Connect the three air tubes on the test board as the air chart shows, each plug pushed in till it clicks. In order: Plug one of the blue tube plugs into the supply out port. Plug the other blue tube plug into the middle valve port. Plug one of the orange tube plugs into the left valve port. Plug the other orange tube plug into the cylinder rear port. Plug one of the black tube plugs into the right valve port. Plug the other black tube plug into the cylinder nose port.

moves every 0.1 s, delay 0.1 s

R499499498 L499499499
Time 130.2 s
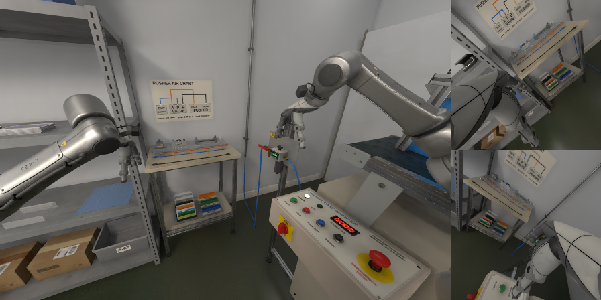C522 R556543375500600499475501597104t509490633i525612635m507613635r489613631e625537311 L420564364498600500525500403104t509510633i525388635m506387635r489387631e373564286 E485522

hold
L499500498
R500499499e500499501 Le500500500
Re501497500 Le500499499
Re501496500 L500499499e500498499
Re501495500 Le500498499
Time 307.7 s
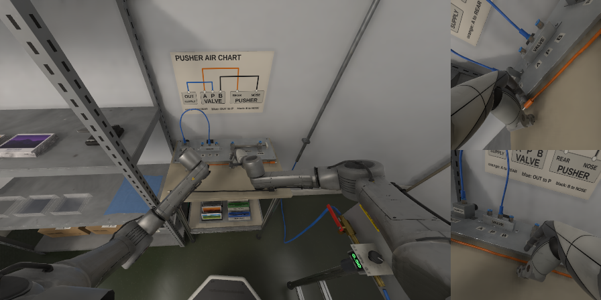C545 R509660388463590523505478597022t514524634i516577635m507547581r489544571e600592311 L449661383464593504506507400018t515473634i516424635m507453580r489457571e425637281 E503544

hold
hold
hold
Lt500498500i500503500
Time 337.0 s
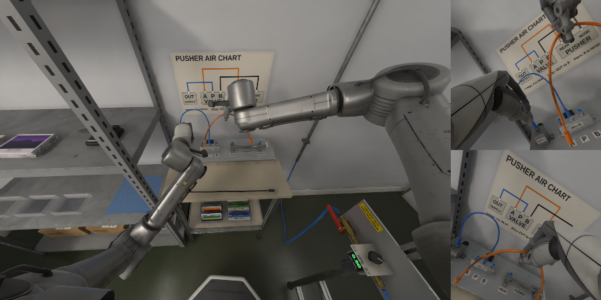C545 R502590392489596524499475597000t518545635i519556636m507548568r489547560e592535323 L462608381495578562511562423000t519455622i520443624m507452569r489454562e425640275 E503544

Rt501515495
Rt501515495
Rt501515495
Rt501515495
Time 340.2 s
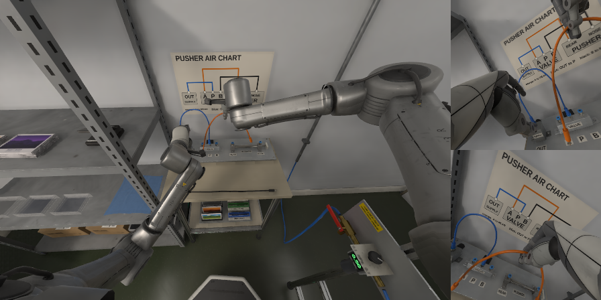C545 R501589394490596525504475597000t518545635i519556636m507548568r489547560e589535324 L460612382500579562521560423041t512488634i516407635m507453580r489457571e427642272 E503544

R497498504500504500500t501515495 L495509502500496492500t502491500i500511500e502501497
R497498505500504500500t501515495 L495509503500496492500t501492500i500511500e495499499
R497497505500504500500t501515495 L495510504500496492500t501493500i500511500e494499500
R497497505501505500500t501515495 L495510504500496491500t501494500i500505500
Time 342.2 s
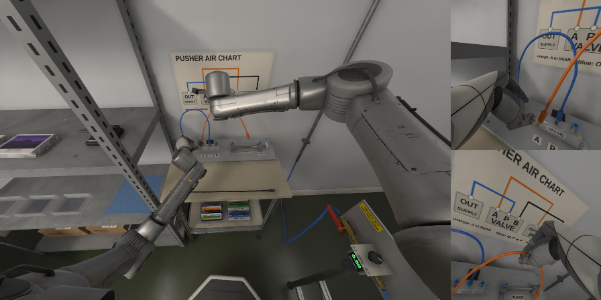C545 R498589409498596527531475592000t518545635i519556636m507548568r489547560e571535328 L459636399531571563573525436015t515471634i517428636m507453580r489457571e428640276 E503544

R501500502500502500500t501515495 L504504506500498495500e499496509
R501499501t501515495 L504503505500498496500
R500499501501501500500t501515495 L503502504500498497500e502497507
Rt501515495 L502501503
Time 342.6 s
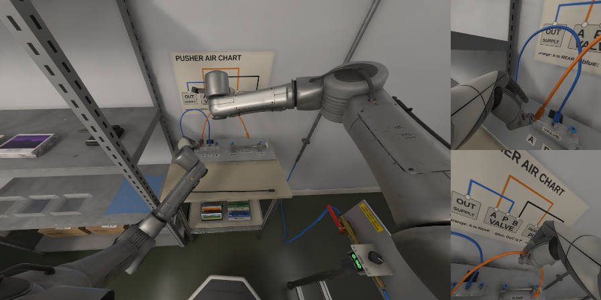C545 R498589410498596527533475591000t518545635i519556636m507548568r489547560e569536328 L460637402533570564576520438015t515471634i517428636m507453580r489457571e428639278 E503544

Rt501515495
Rt501515495
Rt501515495
Rt501515495
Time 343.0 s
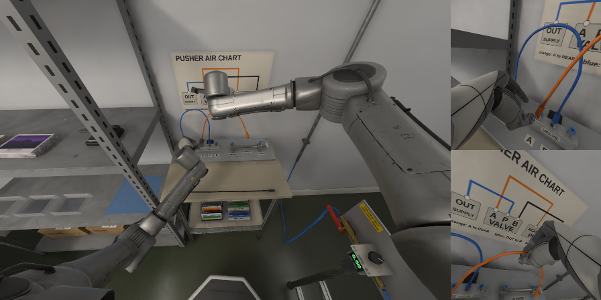C545 R498589410499596527533475591000t518545635i519556636m507548568r489547560e569536328 L460638403534569564577519439015t515471634i517428636m507453580r489457571e428639279 E503544

Rt501515495
Rt501515495
Rt501515495 L501499499
Rt501515495
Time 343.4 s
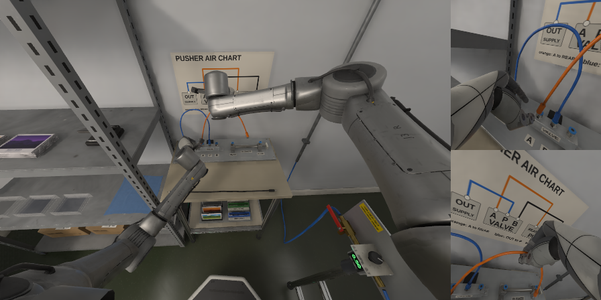C545 R498589410499596527533475591000t518545635i519556636m507548568r489547560e569536328 L460638403534569564577519439015t515471634i517428636m507453580r489457571e428639279 E503544

Rt501515495
Rt501515495
Rt501515495
Rt501515495
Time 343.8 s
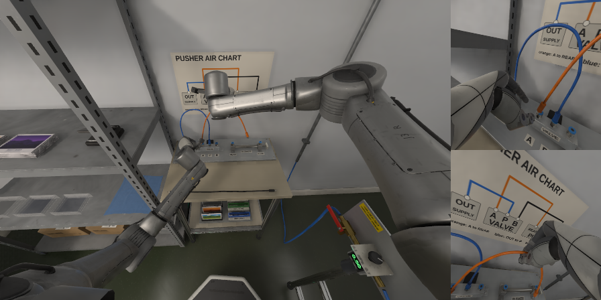C545 R498589410499596527533475591000t518545635i519556636m507548568r489547560e569536328 L460638403534569564577519439015t515471634i517428636m507453580r489457571e428639279 E503544

Rt501515495
Rt501515495
Rt501515495
Rt501515495
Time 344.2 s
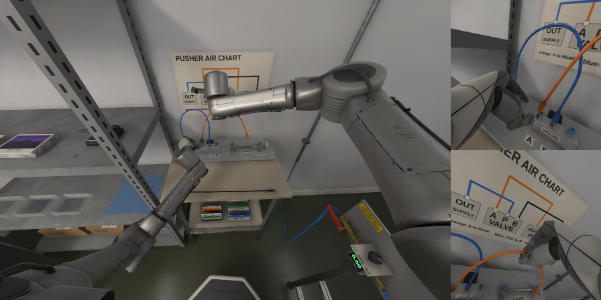C545 R498589410499596527533475591000t518545635i519556636m507548568r489547560e569536328 L460638403534569564577519439015t515471634i517428636m507453580r489457571e428639279 E503544

Rt501515495
Rt501515495
Rt501515495
Rt501515495
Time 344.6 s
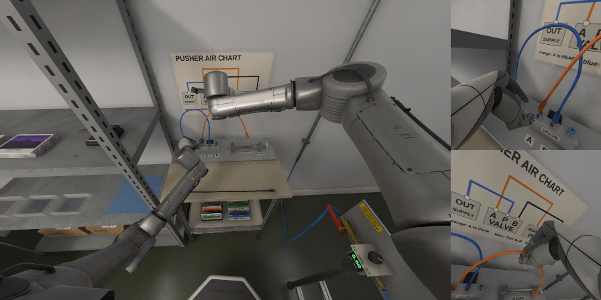C545 R498589410499596527533475591000t518545635i519556636m507548568r489547560e569536328 L460638403534569564577519439015t515471634i517428636m507453580r489457571e428639279 E503544

Rt501515495
Rt501515495
Rt501515495
Rt501515495
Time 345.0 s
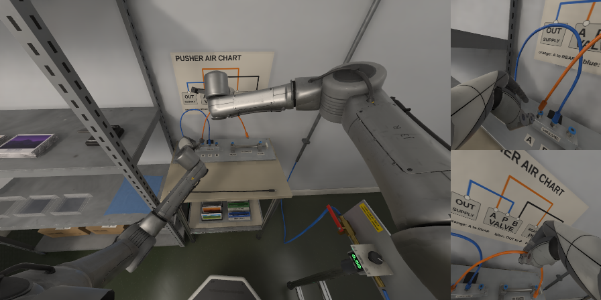C545 R498589410499596527533475591000t518545635i519556636m507548568r489547560e569536328 L460638403534569564577519439015t515471634i517428636m507453580r489457571e428639279 E503544

Rt501515495
R501499499t501515495
R501500500500501500500t501515495
R501500500t501515495
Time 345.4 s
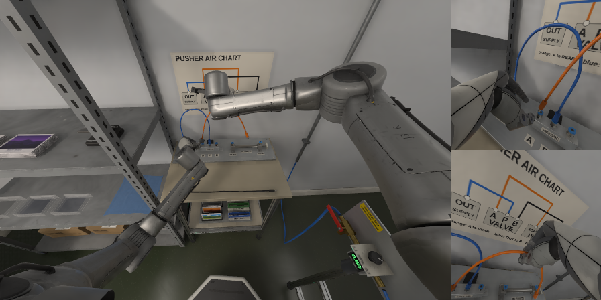C545 R498589410499596527534475591000t518545635i519556636m507548568r489547560e569536328 L460638403534569564577519439015t515471634i517428636m507453580r489457571e428639279 E503544

R501500500500501500500t501515495
R501500501500502500500t501515495
R501500502t501515495
R501501501500502500500t501515495
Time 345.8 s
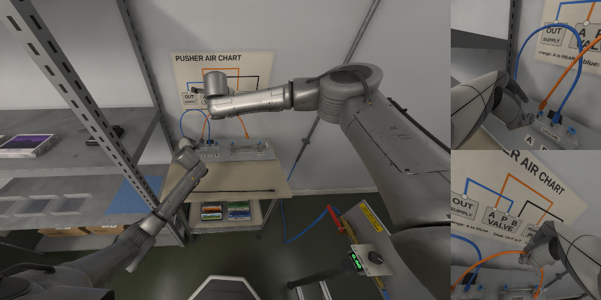C545 R498590411499596527536475590000t518545635i519556636m507548568r489547560e568536328 L460638403533569564577519439015t515471634i517428636m507453580r489457571e428639279 E503544

R501501501t501515495
R501501501500502500500t501515495
R501501502t501515495
R501501501500502500500t501515495
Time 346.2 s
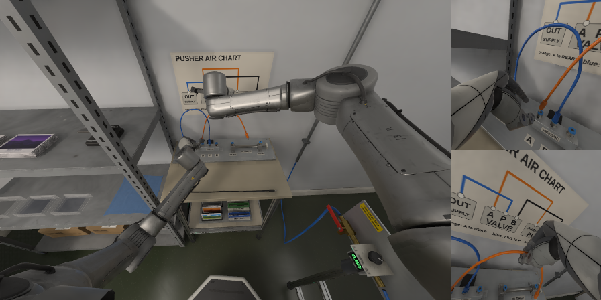C545 R498591412500596527538475589000t518545635i519556636m507548568r489547560e566537329 L460638403533569564577519439015t515471634i517428636m507453580r489457571e428639279 E503544

R501500501t501515495
R501500501t501515495
Rt501515495
R501500499501501501500t501515495
